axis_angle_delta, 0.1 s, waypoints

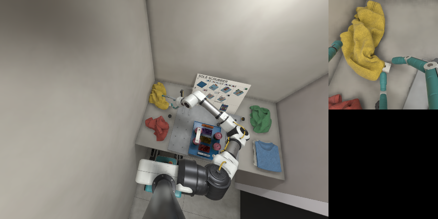R 581 27 865, 35 45 -82, -17 -83 -53, 86, tips 0 -102 197, 25 14 200, -16 9 199. Base. Camera 49 2 1901, 40 7 -92, 16 -99 0

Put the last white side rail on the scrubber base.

position: -0.1 0.5 -0.2; rotation: -0.07 0.75 -0.66 6.2; gripper: 8.0; thumb: 0.0 1.8 0.2; index: -0.1 -0.1 0.0; middle: -0.8 0.4 0.0
base: 0.0 -0.1 0.0
